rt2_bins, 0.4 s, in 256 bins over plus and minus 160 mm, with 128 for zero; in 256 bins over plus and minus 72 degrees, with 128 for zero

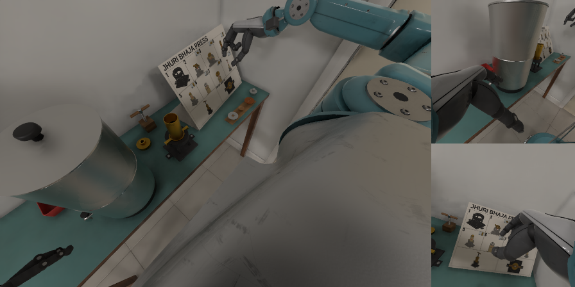R 429 -472 293, 27 34 -90, 96 -19 21, 18, tips 15 24 124, 15 70 125, 7 43 74. L 313 205 152, -22 -63 -75, -94 33 0, 96, tips 15 12 123, 21 -106 124, 4 -106 125. Base. Camera 129 -52 569, 35 -40 -85, -76 -65 0

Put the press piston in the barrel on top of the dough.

0 126 88 116 133 127 100 205 128 128 128 128 128 128 128 128 128 128 128 128 128 128 128 0 128 128 128 128 128 128 128 128 128 128 128 128
